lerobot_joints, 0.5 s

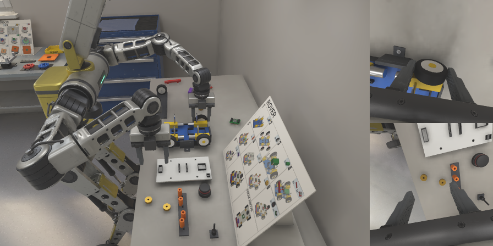R joints 143 83 -123 118 -75 104 -55, 328 -366 178, 0 1 -100, 100 2 0, 66. L joints 100 8 -109 70 107 -77 -32, 506 13 54, -1 -2 -100, 100 -1 -1, 57. Torso joints 371. Base. Camera 419 -968 753, 1 81 -59, 100 -3 -3
{"right_j1.pos": 142.7, "right_j2.pos": 82.7, "right_j3.pos": -123.1, "right_j4.pos": 118.3, "right_j5.pos": -74.7, "right_j6.pos": 103.8, "right_j7.pos": -55.3, "right_grip.pos": 60, "left_j1.pos": 100.0, "left_j2.pos": 8.0, "left_j3.pos": -108.8, "left_j4.pos": 69.7, "left_j5.pos": 106.7, "left_j6.pos": -77.1, "left_j7.pos": -32.3, "left_grip.pos": 52, "t1.pos": 370.5, "forward.pos": 0.0, "left.pos": 0.0, "turn_left.pos": 0.0}

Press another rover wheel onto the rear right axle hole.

{"right_j1.pos": 142.5, "right_j2.pos": 82.7, "right_j3.pos": -123.2, "right_j4.pos": 118.1, "right_j5.pos": -74.8, "right_j6.pos": 103.6, "right_j7.pos": -55.5, "right_grip.pos": 60, "left_j1.pos": 99.4, "left_j2.pos": 6.7, "left_j3.pos": -108.4, "left_j4.pos": 68.4, "left_j5.pos": 106.7, "left_j6.pos": -76.7, "left_j7.pos": -32.3, "left_grip.pos": 42, "t1.pos": 370.5, "forward.pos": -0.1, "left.pos": 0.3, "turn_left.pos": 0.1}
